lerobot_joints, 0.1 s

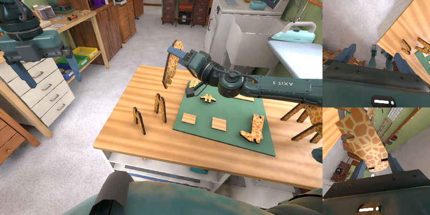R joints 74 69 -89 120 -35 -27 -18, 556 -191 1101, 88 47 4, -34 58 73, 61. L joints 102 35 -85 83 -82 103 -130, 513 182 1095, 0 0 -100, 0 -100 0, 110. Torso joints 402. Base. Camera 108 -21 1332, 68 -18 -72, -25 -97 0
{"right_j1.pos": 74.0, "right_j2.pos": 68.7, "right_j3.pos": -88.6, "right_j4.pos": 120.4, "right_j5.pos": -35.2, "right_j6.pos": -27.0, "right_j7.pos": -18.0, "right_grip.pos": 56, "left_j1.pos": 101.8, "left_j2.pos": 35.1, "left_j3.pos": -84.7, "left_j4.pos": 83.3, "left_j5.pos": -81.6, "left_j6.pos": 103.0, "left_j7.pos": -130.3, "left_grip.pos": 100, "t1.pos": 402.2, "forward.pos": 0.0, "left.pos": 0.0, "turn_left.pos": 0.0}

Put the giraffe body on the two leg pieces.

{"right_j1.pos": 69.4, "right_j2.pos": 63.6, "right_j3.pos": -87.6, "right_j4.pos": 123.3, "right_j5.pos": -34.2, "right_j6.pos": -39.5, "right_j7.pos": -15.2, "right_grip.pos": 47, "left_j1.pos": 101.7, "left_j2.pos": 35.1, "left_j3.pos": -84.7, "left_j4.pos": 83.4, "left_j5.pos": -81.6, "left_j6.pos": 103.0, "left_j7.pos": -130.3, "left_grip.pos": 100, "t1.pos": 402.7, "forward.pos": -0.3, "left.pos": 0.0, "turn_left.pos": 0.0}
